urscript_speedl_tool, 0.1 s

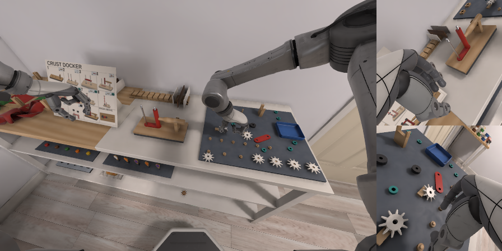R 200 460 405, 0 100 0, 100 0 -6, 28, tips 15 20 122, 16 81 124, 7 47 81, -11 43 71. L -404 328 376, 0 100 0, -63 0 -78, 30, tips 15 -28 135, 26 -74 136, 7 -74 135, -11 -44 71. Base. Head 0 46. Camera 531, 0 72 70, 100 0 0

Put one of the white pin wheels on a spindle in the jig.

speedl(in_tool([-0.144, -0.162, 0.001, -0.02, -0.02, -0.23]), a=5) # right
rq_move(186) # right
set_thumb([0.000, 0.000, 0.000]) # right
set_index([0.000, 0.000, 0.000]) # right
set_middle([0.000, 0.000, 0.000]) # right
set_ring([0.000, 0.000, 0.000]) # right
speedl(in_tool([0.000, 0.000, 0.000, 0.00, 0.00, 0.00]), a=5) # left
rq_move(182) # left
set_thumb([0.000, 0.000, 0.000]) # left
set_index([0.000, 0.000, 0.000]) # left
set_middle([0.000, 0.000, 0.000]) # left
set_ring([0.000, 0.000, 0.000]) # left
set_base([0.000, 0.000, 0.00])
set_head([0.00, 0.00])
